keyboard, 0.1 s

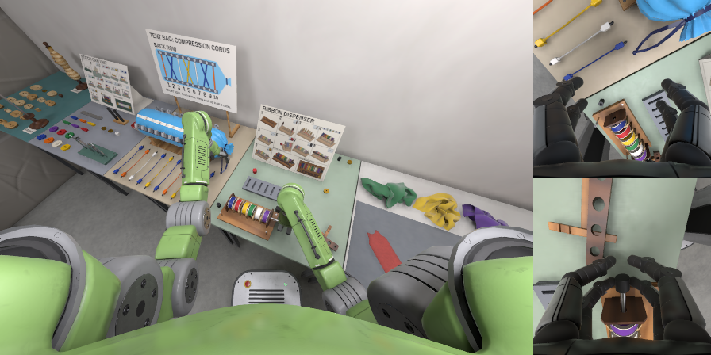R 91 761 245, 5 100 -3, -40 0 -92, 15, tips 18 -16 146, 18 15 146, -18 17 147, -18 -17 147. L -243 649 483, -5 100 7, 80 0 60, 110, tips 18 63 147, 18 -63 147, -18 -62 147, -18 63 147. Base. Head 0 57. Camera 818, 0 84 54, 100 0 0

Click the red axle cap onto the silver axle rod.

R> a1 f1 middle 0 -1 0
